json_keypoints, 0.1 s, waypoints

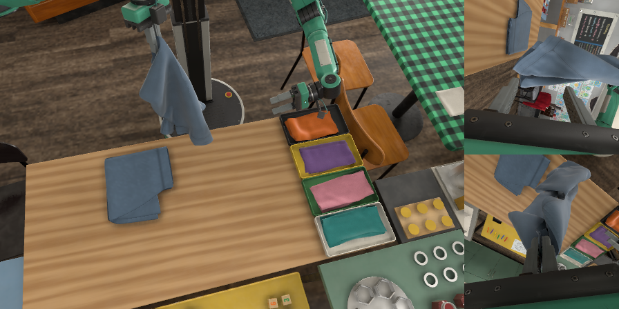R 523 -170 661, 26 0 -97, -65 74 -18, 4. L 569 192 322, 0 -97 -26, 0 -26 97, 70. Base. Camera 1132 -152 1293, -39 13 -91, 26 97 3
{"right": {"points": [491.7, -169.4, 777.0, 530.5, -178.5, 663.2, 515.2, -160.9, 659.1]}, "left": {"points": [569.0, 307.6, 353.2, 568.9, 180.1, 365.4, 568.7, 203.4, 278.8]}, "base": [0.0, 0.0, 0.000]}

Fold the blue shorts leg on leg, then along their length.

{"right": {"points": [492.9, -171.9, 777.3, 530.4, -180.0, 663.1, 516.7, -164.0, 659.5]}, "left": {"points": [569.9, 306.1, 353.2, 569.7, 178.6, 365.2, 569.5, 201.9, 278.7]}, "base": [0.0, -0.5, 0.000]}
